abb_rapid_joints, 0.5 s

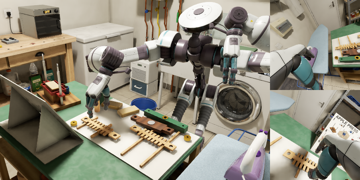R joints 114 44 -60 102 53 -94 57, 841 -212 111, -1 -1 -100, 98 -18 -1, 45, tips 21 13 153, 21 103 155, 9 55 93. L joints 151 65 -70 136 91 -112 86, 515 252 285, 0 0 -100, -94 -34 0, 119, tips 21 14 152, 30 -130 154, 6 -130 154. Torso joints 281. Camera 1583 394 684, -78 -44 -44, -50 87 3
T_ROB_R: MoveAbsJ [114.1,44.4,-60.4,102.2,52.5,-94.4,57.0], vmax, fine, tool0;
T_ROB_R: g_MoveTo 45.3;
T_ROB_R: Set_thumb [21.3,12.9,153.3];
T_ROB_R: Set_index [21.3,102.5,155.1];
T_ROB_R: Set_middle [8.7,54.6,92.8];
T_ROB_L: MoveAbsJ [151.2,64.9,-69.7,136.2,90.9,-111.9,86.1], vmax, fine, tool0;
T_ROB_L: g_MoveTo 119.0;
T_ROB_L: Set_thumb [21.4,13.6,151.9];
T_ROB_L: Set_index [29.9,-129.6,153.6];
T_ROB_L: Set_middle [5.8,-130.1,154.5];
Set_torso [280.7];

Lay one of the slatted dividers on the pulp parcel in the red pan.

T_ROB_R: MoveAbsJ [109.9,44.4,-62.2,102.6,49.0,-90.1,59.1], vmax, fine, tool0;
T_ROB_R: Set_thumb [21.2,12.7,153.3];
T_ROB_R: Set_index [21.3,102.7,155.1];
T_ROB_R: Set_middle [8.7,53.8,92.1];
T_ROB_L: MoveAbsJ [151.1,64.9,-69.7,136.2,91.0,-111.8,86.1], vmax, fine, tool0;
